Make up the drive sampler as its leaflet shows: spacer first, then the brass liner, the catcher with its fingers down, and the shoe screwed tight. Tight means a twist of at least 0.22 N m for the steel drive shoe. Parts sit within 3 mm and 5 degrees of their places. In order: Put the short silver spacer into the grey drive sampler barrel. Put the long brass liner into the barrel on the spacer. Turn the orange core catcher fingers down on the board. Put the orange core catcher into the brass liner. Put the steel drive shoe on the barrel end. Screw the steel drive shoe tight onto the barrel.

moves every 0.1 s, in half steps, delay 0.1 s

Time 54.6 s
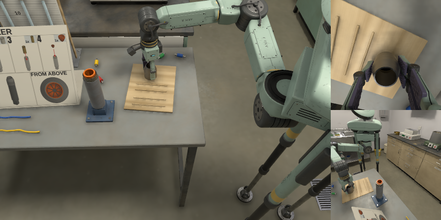C554 R489706451500600500469500595053e579644460

R501440502
R503436500
R500446500
R499470498
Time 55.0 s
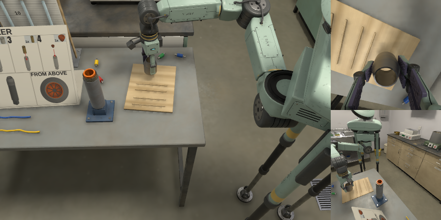C554 R489698452500600500469500595053e579640459

hold
hold
R491478486500492500500
R481454471500480500500
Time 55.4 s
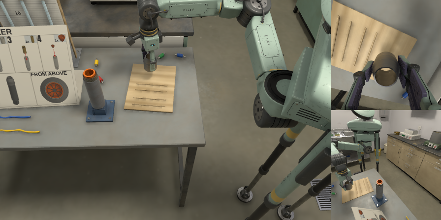C554 R489694452500600500469500595053e579639458

R469432453501470502500
R462424443500464500500
R457422439500464500500
R453422438500462500500
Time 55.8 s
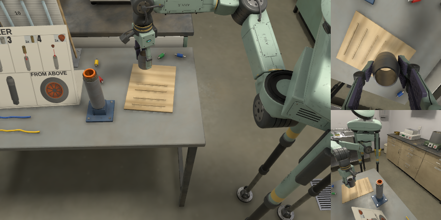C554 R483682443500600500452500588053e572634455

R451428439500462500500
R449428436500460500500
R444432437500462500500
R443434438501462502500
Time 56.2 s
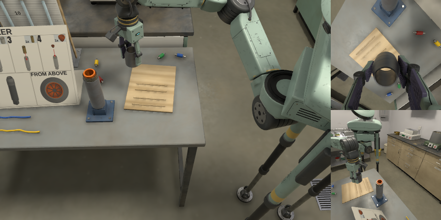C554 R473667430500600500429500571053e558629449

R439440439501464502500
R436446439501462502500
R429454437500462500500
R425462442500464500500
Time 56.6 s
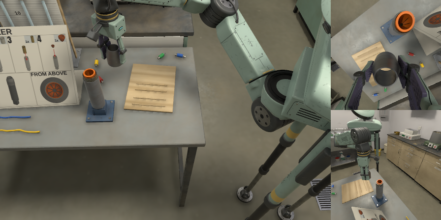C554 R460654418500600500413500549053e542625438

R428474448501466502500
R438488458501472502500
R456498472500480503500
R473502486500488503500
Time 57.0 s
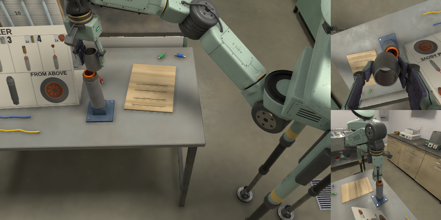C554 R445649407501600500403501526053e526624422

R487502497
hold
hold
hold
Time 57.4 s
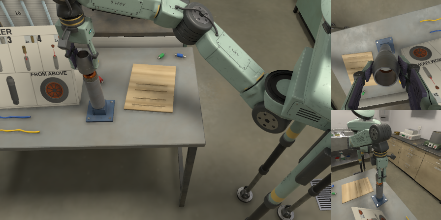C554 R441650405500600500402500521053e523625419

hold
R501508502
R501520502
R501526502
R501522502
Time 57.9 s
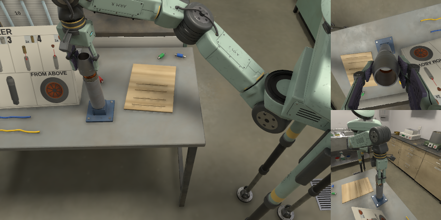C554 R441653405500600500402500521053e523626421

R501516502
R501512502
R501508502
R500506500
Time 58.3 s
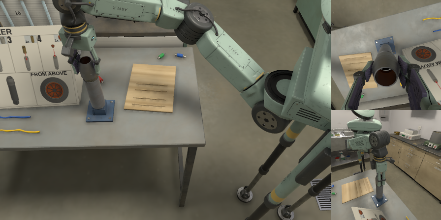C554 R442656405500600500402500521053e524628423

R498506501
hold
hold
R498502501500544500500
R498502501500588500500
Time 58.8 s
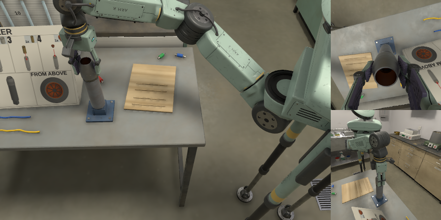C554 R442657405500600500402500521053e524628423

R498502501500606500500
R498502501500606500500
R498504501500610500500
R500504500502608499500
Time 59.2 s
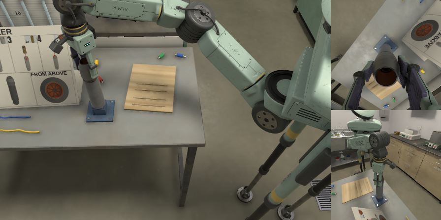C554 R442657405500600499438500579053e525626423

R500504500502610499500
R498504501500608500500
R498504501500608500500
R498504501500608500500
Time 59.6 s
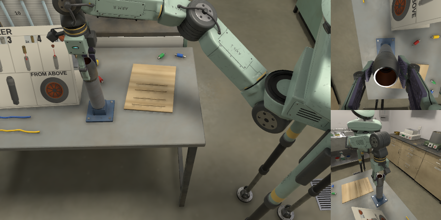C554 R442657405500600500512500599053e526624422

R498504501500608500500
R498504501500608500500e500502503
R498502501500612500500
R497502500500610500500e500504503
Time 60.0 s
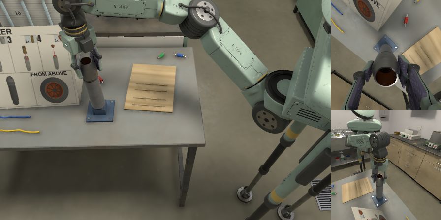C554 R442657405500600500578500562053e527622421

R498502501500608500500e500504503
R498502501500608500500e501500502
R498502501500608500500e503496500
R498502501501608502500e500504503
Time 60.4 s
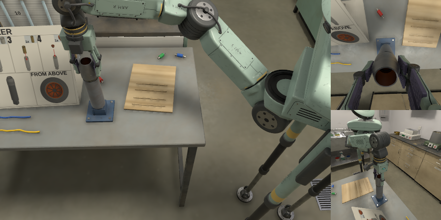C554 R442657405500600500599500488053e526623421

R498502501501608502500
R498504501500602500514
R497504500500566500509
hold
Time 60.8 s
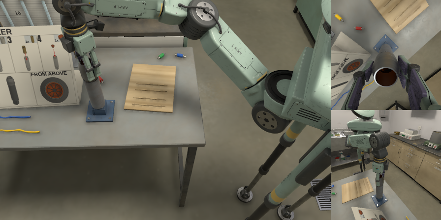C554 R442658405500600500563499423055e527622421

R500498500501504502500
R500498500501492502500
R500500500500454500500
R502502499500410500500
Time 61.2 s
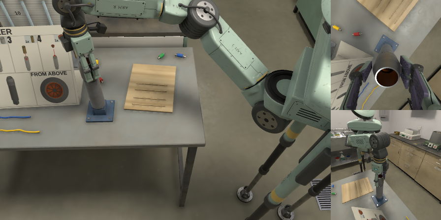C554 R441658406500600500555500417062e527622421

R500502500500388500500
R501500502500386500500
R500500500500386500500
R500500500500384500500
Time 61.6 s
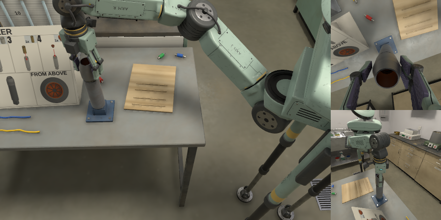C554 R441658405500600500596500473062e526624422

R500502500500386500500
R500500500500386500500
R500500500500384500500
R500500500500384500500
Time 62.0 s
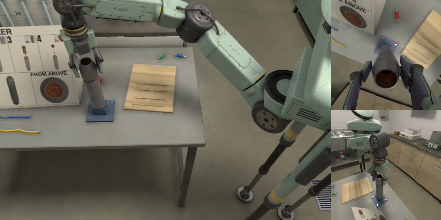C554 R442658405500600500584500554062e525627423

R500500500500384500500
R500500500500386500500
R499500498500384500500
R499500498500386500500
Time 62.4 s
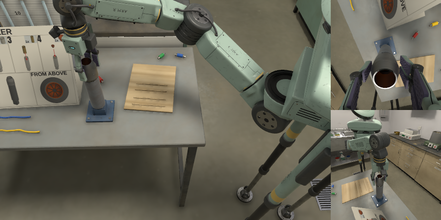C554 R442658406500600500516500599062e524629424

R499500498500384500500
R500500500500384500500
R500500500500384500500
R500500500500384500500
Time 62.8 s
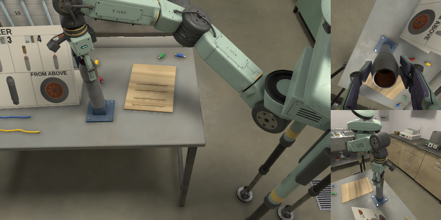C554 R441658405500600500438500579062e523631424

R499500498500386500500
R500500500500384500500
R500500500500382500500
R501500502500382500500
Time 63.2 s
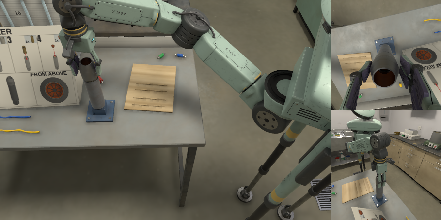C554 R441658405500600500400500508062e522633424

R500502500500382500500
R500502500500386500500
R500500500500386500500
R500500500500384500500
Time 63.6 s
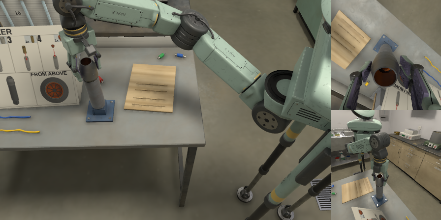C554 R441658405500600500428500431062e521634424

R500500500500386500500
R500500500500392500500
R501500502500432500500
R501500502500472500500
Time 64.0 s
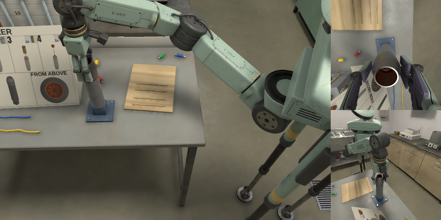C554 R441658405500600500500500400062e521635424

hold
R500500500500500500481
hold
hold
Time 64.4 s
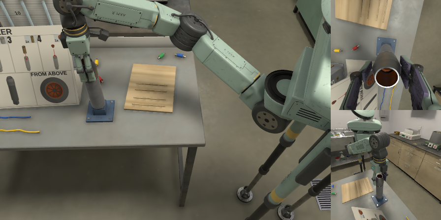C554 R441658406500600500513500401061e521636424

hold
hold
hold
hold
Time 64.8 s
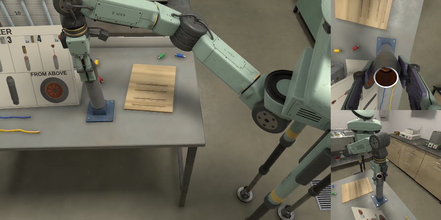C554 R441658405500600500513500401053e521636424

hold
R498500501500546500500
R498502501500592500500
R500502500500614500500
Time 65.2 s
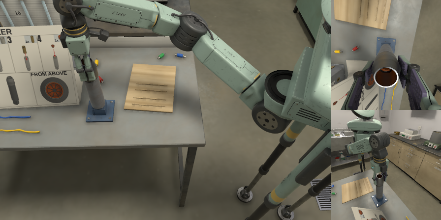C554 R441658405500600500502500400053e521635424

R500502500500614500500
R500502500500614500500
R500502500500616500500
R498502501500616500500
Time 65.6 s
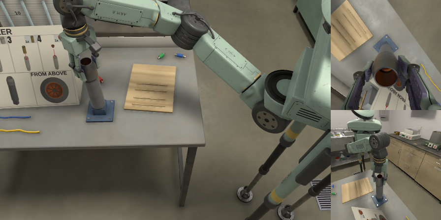C554 R442658405500600500428500430053e522634425

R498502501500614500500e500500500
R498502501500616500500
R498502501501616502500
R497502500501616502500
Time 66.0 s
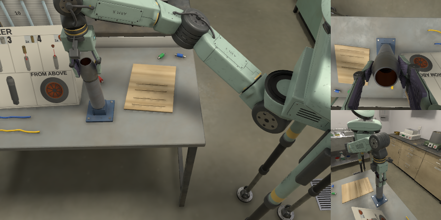C554 R442658406500600500400500507053e522633424

R497502500500614500500
R497502500500614500500
R498502501501616502500
R498502501501616502500
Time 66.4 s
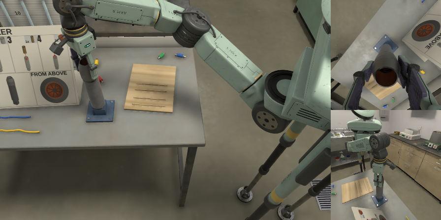C554 R442658405501600500437501578053e523632424

R498502501501616502500
R498502501501614502500
R498502501500614500500
R498502501500618500500
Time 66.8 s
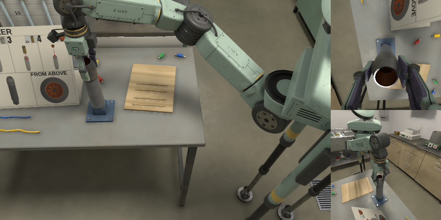C554 R442658405500600500515500599053e524629424

R500502500500618500500
R500502500500614500500
R498502501500616500500
R498502501500614500500
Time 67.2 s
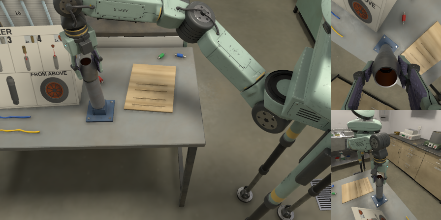C554 R442658405500600500584500555053e525627423

R498502501500616500500
R498502501500616500500
R498502501500614500500
R498502501500614500500
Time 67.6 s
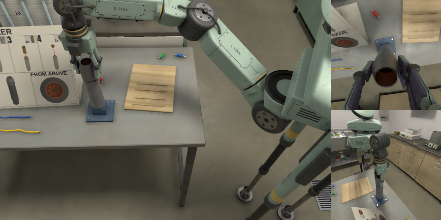C554 R442658405500600500597500475053e526624422

R498502501500608500515
R500500503500570500509
R500500503500528500500
R500500500
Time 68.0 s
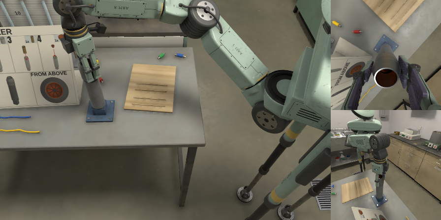C554 R442659405500600500558500419057e527622421

R499500498500492500500
R499500498500452500500
R500500500500410500500
R502500499500388500500
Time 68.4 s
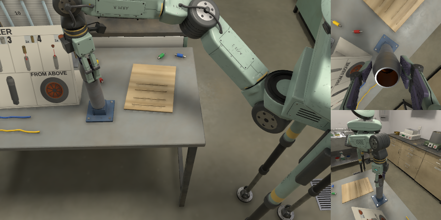C554 R441659405500600500567500425062e527622421

R502500499500386500500
R500500500500384500500
R500500500501386502500
R500500500500384500500
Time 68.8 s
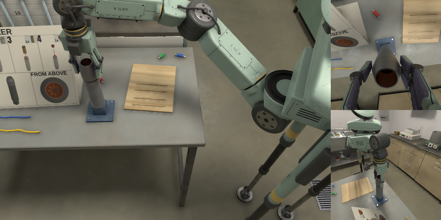C554 R442658405500600500600500497062e526625423

R500502500500384500500
R500502500500384500500
R500500500500386500500
R500498500500384500500
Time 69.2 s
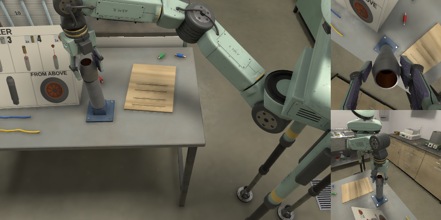C554 R442659405500600500569500572062e525628424

R499500498500384500500
R500502500500384500500
R500500500500386500500
R500500500500384500500
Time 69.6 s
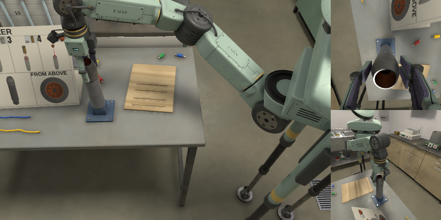C554 R441659405500600500493500600062e524630424

R499500498500386500500
R500500500500384500500
R500500500500384500500
R500500500500382500500
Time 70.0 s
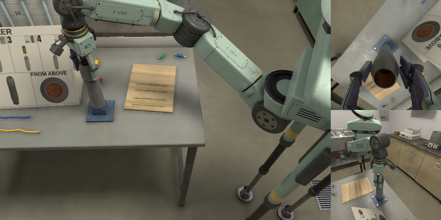C554 R441659405500600500422500562062e523632424

R500502500500386500500
R500502500500386500500
R500500500500384500500
R500500500500384500500
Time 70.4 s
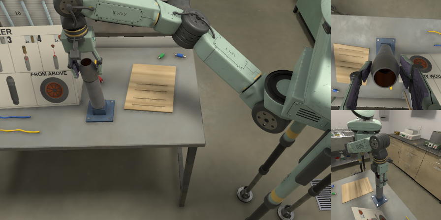C554 R441659405500600500401500483062e522634425

R500500500500384500500
R500500500500384500500
R500500500500386500500e503494500
R500500500500386500500e503492500
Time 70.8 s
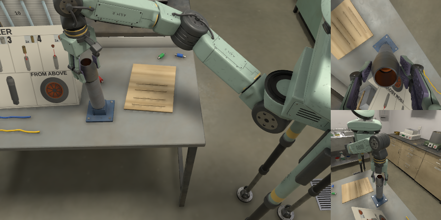C554 R441659405500600500447500415062e521635425

R500500500501394502500
R500500500500432500500
hold
hold
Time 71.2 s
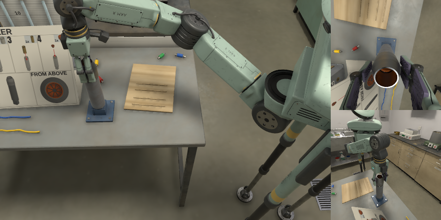C554 R441659405500600500514500401062e522634425

R500500500500500500481
hold
hold
hold
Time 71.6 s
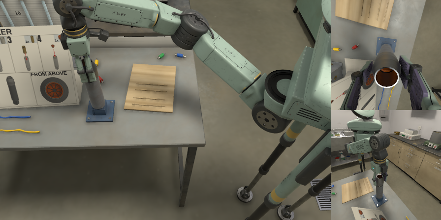C554 R441659405500600500516500401056e522634425

hold
hold
hold
hold
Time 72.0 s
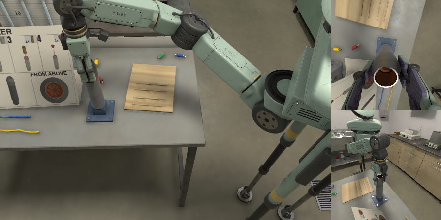C554 R441659405500600500516500401053e522634425

R500500500500548500500
R500500500500594500500
R500500500500612500500
R500500500500616500500
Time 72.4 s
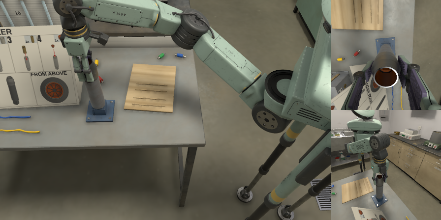C554 R441659405500600500484500401053e522634425

R500500500500616500500
R500500500500616500500
R500500500500616500500
R498500501500616500500
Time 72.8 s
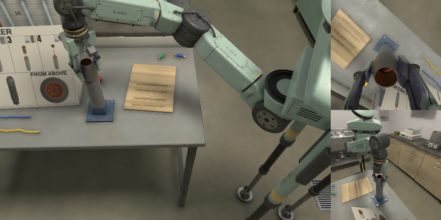C554 R442659406500600500416500445053e523632425

R497500500500614500500
R497500500501616502500
R499500498501614502500
R499500498501614502500
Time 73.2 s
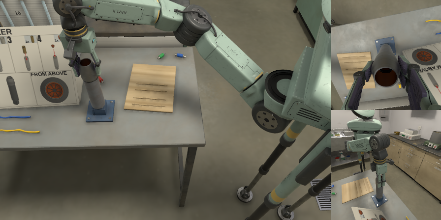C554 R442659406501600500403501526053e523630424

R499500498501616502500
R497500500501618502500
R497500500501616502500
R497500500501616502500
